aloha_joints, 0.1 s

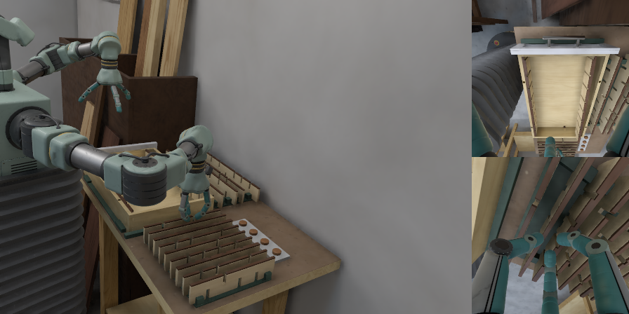R joints 90 84 -87 116 -126 112 -82, 365 -459 94, 1 0 -100, -23 -97 0, 22, tips 0 -19 147, 16 9 146, -16 9 147. L joints 105 34 -77 103 -125 137 39, 454 150 266, 1 0 -100, 95 30 1, 142, tips 0 109 127, 95 -55 129, -95 -55 129. Torso joints 364. Base. Camera -367 -1246 715, 70 61 -37, 68 -72 11
[1.831, 0.587, -1.338, 1.802, -2.178, 2.397, 0.680, 1.00, 0.000, 0.109, 0.127, 0.095, -0.055, 0.129, -0.095, -0.055, 0.129, 1.564, 1.473, -1.526, 2.021, -2.196, 1.947, -1.427, 0.15, 0.000, -0.019, 0.147, 0.016, 0.009, 0.146, -0.016, 0.009, 0.147, 0.364, 0.000, 0.000, 0.000]

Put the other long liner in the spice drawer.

[1.831, 0.587, -1.338, 1.802, -2.178, 2.397, 0.680, 1.00, 0.000, 0.109, 0.127, 0.096, -0.055, 0.128, -0.096, -0.055, 0.128, 1.548, 1.463, -1.532, 2.014, -2.192, 1.924, -1.420, 0.15, 0.000, -0.019, 0.146, 0.016, 0.010, 0.147, -0.016, 0.009, 0.146, 0.364, 0.000, 0.000, 0.000]
